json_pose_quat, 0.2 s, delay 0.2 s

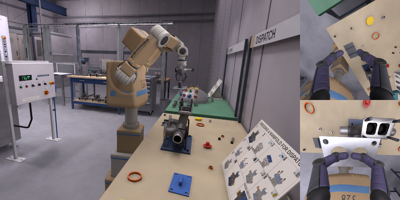R 356 -93 347, 0 -1 -100, -14 -99 1, 4, tips 0 -11 130, 0 9 131. L 374 320 354, 0 0 -100, 86 -51 0, 34, tips 0 26 146, 0 -25 147. Base. Camera 312 -1305 523, -12 97 -22, 99 14 4
{"right": {"position": [0.356, -0.093, 0.347], "rotation": [0.003, 0.998, -0.068, 0.000], "gripper": 0.004, "thumb": [0.000, -0.011, 0.130], "index": [0.000, 0.009, 0.131]}, "left": {"position": [0.374, 0.320, 0.354], "rotation": [0.001, -0.868, -0.496, -0.001], "gripper": 0.034, "thumb": [0.000, 0.026, 0.146], "index": [0.000, -0.025, 0.147]}, "base": [0.000, 0.000, 0.000]}

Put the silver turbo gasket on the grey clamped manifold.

{"right": {"position": [0.357, -0.091, 0.334], "rotation": [0.002, 0.998, -0.068, 0.001], "gripper": 0.000, "thumb": [0.000, -0.004, 0.125], "index": [0.000, -0.002, 0.123]}, "left": {"position": [0.375, 0.320, 0.354], "rotation": [0.001, -0.868, -0.496, -0.002]}}
